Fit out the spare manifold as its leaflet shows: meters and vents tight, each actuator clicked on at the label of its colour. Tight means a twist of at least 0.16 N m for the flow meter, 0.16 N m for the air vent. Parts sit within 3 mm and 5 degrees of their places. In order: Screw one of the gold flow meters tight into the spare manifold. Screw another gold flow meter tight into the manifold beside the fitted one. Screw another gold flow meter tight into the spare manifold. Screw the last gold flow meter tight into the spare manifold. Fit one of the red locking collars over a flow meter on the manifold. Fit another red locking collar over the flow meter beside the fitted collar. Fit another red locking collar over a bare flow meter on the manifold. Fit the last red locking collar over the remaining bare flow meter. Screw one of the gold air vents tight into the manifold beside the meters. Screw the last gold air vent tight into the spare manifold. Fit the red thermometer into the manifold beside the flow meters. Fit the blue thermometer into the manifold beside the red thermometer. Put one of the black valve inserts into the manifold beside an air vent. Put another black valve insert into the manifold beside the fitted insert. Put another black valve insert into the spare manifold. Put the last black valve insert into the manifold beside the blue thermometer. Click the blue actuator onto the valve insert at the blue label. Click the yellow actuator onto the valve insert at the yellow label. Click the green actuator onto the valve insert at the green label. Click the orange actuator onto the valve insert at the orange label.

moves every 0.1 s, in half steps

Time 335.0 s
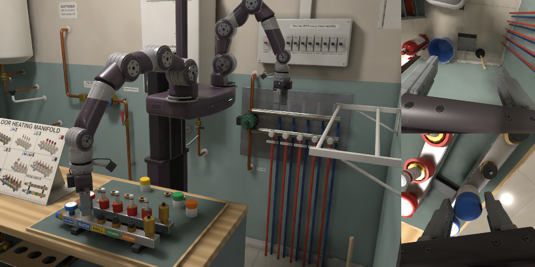C516 R417642512500600501534500406053e444534551 L600594678500600500550500587094e564478689

hold
R503490503
R503480503
R501464503
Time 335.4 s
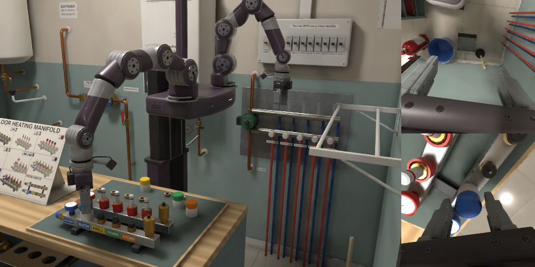C516 R417639512500600500534500406053e444533552 L600594679500600500550500587094e564478689

R503450503
R507444515500502500500
R517452540500506500500
R529464571500510500504
